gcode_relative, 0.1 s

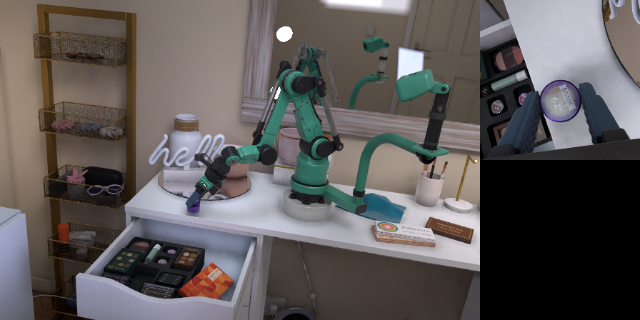R 304 -128 789, 29 -46 -84, -84 -54 0, 36. Camera 869 862 1324, -55 -77 -34, -83 56 8

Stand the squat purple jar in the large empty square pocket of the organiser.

G91 G1 X0.0 Y0.0 Z9.5 A0.0 B0.0 C0.0 S25.8
